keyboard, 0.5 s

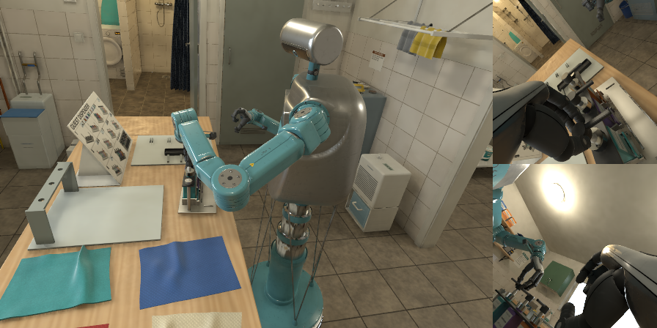R -16 536 1283, -51 37 -77, -21 -93 -31, 22, tips 17 21 106, 17 72 108, 6 44 74. L -162 548 958, 1 100 0, 22 0 -97, 16, tips 15 -31 124, 23 -63 125, 6 -61 125. Base. Camera 740, 4 49 87, 100 -8 0

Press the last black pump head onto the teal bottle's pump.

L> a1 f7 x15
